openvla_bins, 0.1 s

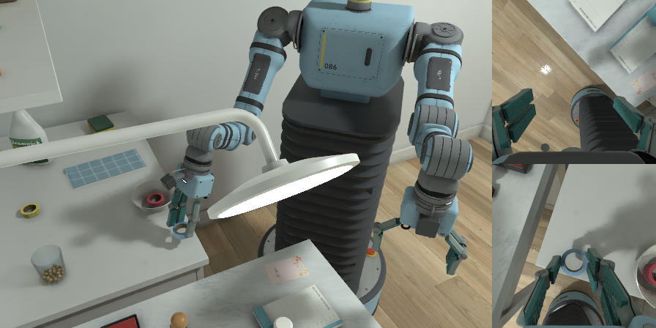R -151 144 996, -26 90 36, -67 -43 60, 43. L 314 176 788, 0 81 59, -94 -19 27, 120. Camera 1507, 0 -81 -59

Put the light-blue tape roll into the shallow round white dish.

120 116 133 128 128 128 72 128 128 128 128 128 128 255
